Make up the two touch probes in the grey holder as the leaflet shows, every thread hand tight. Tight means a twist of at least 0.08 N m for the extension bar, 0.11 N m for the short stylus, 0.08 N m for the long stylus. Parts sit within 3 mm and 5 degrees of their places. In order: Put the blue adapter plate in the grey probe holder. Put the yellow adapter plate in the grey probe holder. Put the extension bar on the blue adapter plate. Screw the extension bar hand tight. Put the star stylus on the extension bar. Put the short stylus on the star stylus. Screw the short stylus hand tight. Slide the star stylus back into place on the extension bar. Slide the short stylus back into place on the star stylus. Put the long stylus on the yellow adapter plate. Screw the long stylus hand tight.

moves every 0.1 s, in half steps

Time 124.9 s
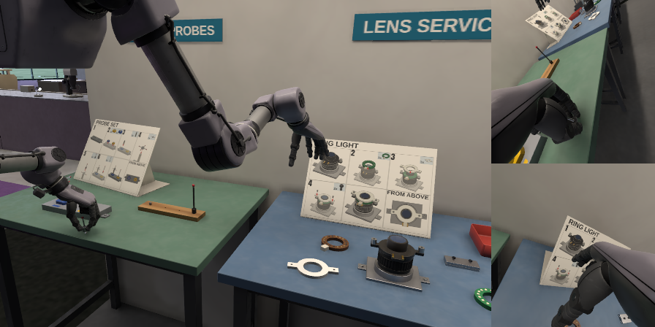C516 R546571509500600507571495570096t515488623i526605624m505606625r484606622l460602603e486543421 L375625489500600500406500467008t515467624i521444625m505443625r489460558l473462553e335548411

L496474504500494502500
L490466512500482502500
L484462520500470500500t500490497r500499499l500499499
L474460532500458500500
L468460538500448500500
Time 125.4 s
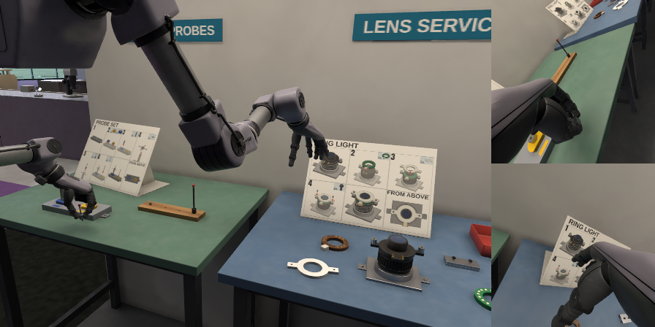C516 R546572509500600507571495570096t515488623i526605624m505606625r484606622l460602603e486543421 L370615495500600500417500444008t515467624i521444625m505443625r488458557l472460551e333546408

L464460544500438500500t501489497m500506498r500499499l500499499
L460460546500434502500t501487496i499507498m500507497
L458460550500430502500t501485496m500508497
L460464550500428502500t501485495i499508497m500508496
L460466550500430502500
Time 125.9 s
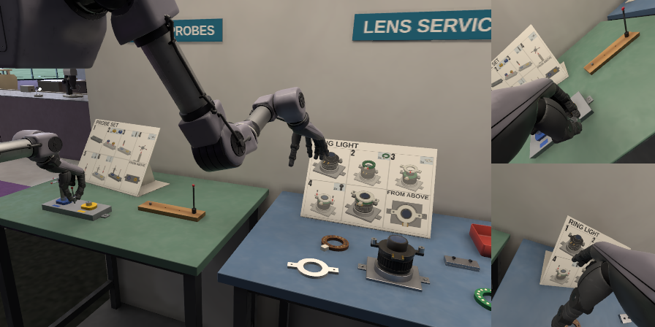C516 R546572509500600507571495570096t515488623i526605624m505606625r484606622l460602603e486543421 L360605507500600498464499407007t515466624i521445625m505443625r488457556l472460551e334546407

L460466552500428502500m500509496
L458468552500428502500
L460472550500430502500
L458472550500430502500
L458474550500430502500
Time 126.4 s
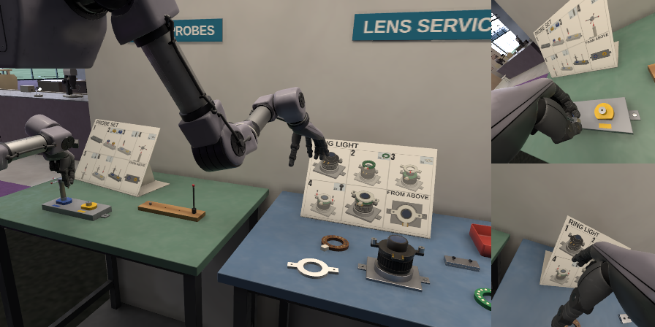C516 R546571509500600507571495570096t515488623i526605624m505606625r484606622l460602603e486543421 L349597520502600498526498404007t515467624i521445625m505443625r488457556l472460551e338550416

L458476550500428502500
L458476550500430502500
L458478552498430502500
L458482550498432502500
L464488544498438502500
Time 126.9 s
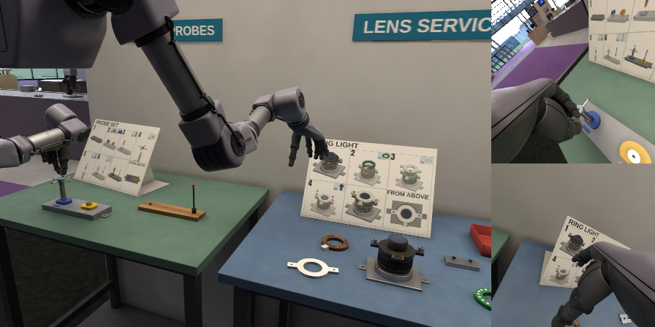C516 R546571509500600508571495570096t515488623i526605624m505606625r484606622l460602603e486543421 L339592531502600499574498433007t515467624i521445625m505443625r488457556l472460551e339553435

L468494538498444502500
L474500532498454502500
L478508524498466502500
L488516514500480500500t502488496i500506498m500508496
L496520504500492500500t501490498i500504499m500507497
